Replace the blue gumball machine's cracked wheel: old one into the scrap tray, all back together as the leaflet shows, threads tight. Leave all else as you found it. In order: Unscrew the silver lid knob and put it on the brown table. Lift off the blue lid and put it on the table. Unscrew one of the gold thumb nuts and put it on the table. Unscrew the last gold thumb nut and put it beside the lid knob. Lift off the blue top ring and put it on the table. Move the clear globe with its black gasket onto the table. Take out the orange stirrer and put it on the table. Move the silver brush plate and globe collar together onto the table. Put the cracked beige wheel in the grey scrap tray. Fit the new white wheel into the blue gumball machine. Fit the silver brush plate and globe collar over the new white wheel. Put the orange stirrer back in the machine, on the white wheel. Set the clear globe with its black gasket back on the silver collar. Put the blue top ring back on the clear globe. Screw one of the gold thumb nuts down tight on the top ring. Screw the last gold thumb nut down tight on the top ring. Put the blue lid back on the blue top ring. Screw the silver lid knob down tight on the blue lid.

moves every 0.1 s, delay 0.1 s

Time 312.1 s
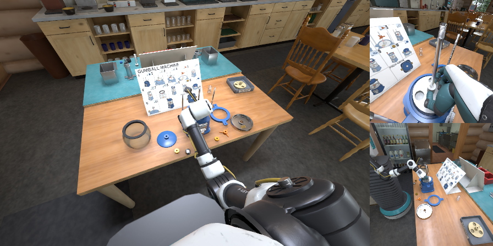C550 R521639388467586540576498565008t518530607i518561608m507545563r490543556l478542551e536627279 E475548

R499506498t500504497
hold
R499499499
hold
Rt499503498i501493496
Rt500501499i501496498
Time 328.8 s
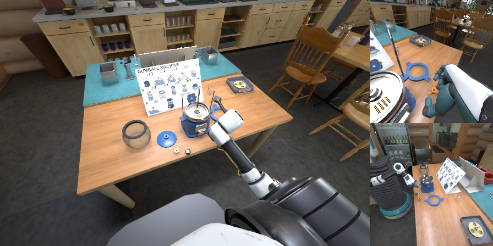C550 R553639369472587541582500557030t516516607i516578607m507544574r490541565l479539559e576622265 E475548

R534539506504508503500r500499501
R523543504505508502500
R513543502505508502500
R506537500503506501500
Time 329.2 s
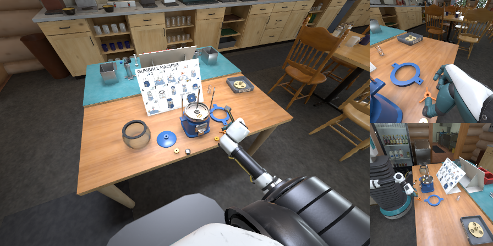C550 R566655371473583548588500548030t516516607i516578607m507544574r490540566l479540559e585618261 E475548

R502527500502504501500
R500514500
hold
hold
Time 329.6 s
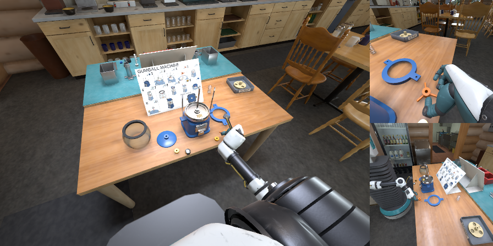C550 R567665371475582551590501544030t516516607i516578607m507544574r490540566l479540559e579622258 E475548

hold
hold
hold
R499499501
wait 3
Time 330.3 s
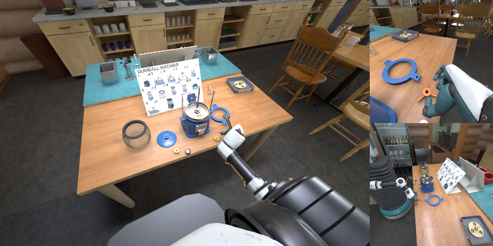C550 R567665372475582551590501544030t516516607i516578607m507544574r490540566l479540559e579622258 E475548

R497505504t500503499i500496500
R495511509t500502500i500497499
R495516510t501511498i502489497m500500498r500501498l500500499
R496516507t500503499i500498500m499500500r500501500l500499500
R497516503t501510497i501492498m500500498r500500498l500500499
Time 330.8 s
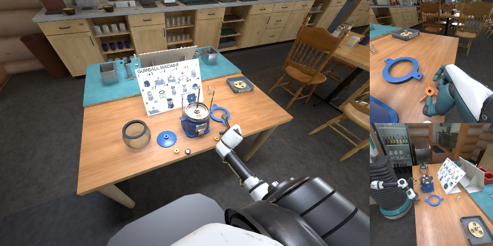C550 R566669374475582551590501544025t516519607i517574606m507544574r490540566l479540559e574624261 E475548

R498513501t500496500i499504502m500500502r500500501l500500501
R499508500
hold
hold
